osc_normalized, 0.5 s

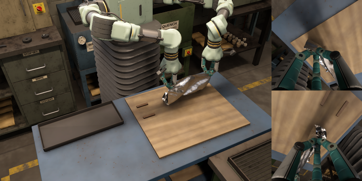R 515 -66 135, 3 0 -100, -98 19 -3, 0, tips 0 -7 148, 5 5 150, -4 4 147. L 551 155 130, 3 0 -100, 98 -19 3, 0, tips 0 8 148, 4 -5 148, -5 -4 149. Camera 1253 -711 921, -65 40 -64, 55 83 -4

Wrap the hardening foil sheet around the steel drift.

[-0.105, -0.001, 0.004, -0.012, -0.051, 0.000, 0.37, 0.000, 0.000, 0.000, 0.000, 0.000, 0.000, 0.000, 0.000, 0.000, -0.089, 0.025, -0.002, -0.011, -0.047, 0.000, 0.39, 0.000, 0.000, 0.000, 0.000, 0.000, 0.000, 0.000, 0.000, 0.000]
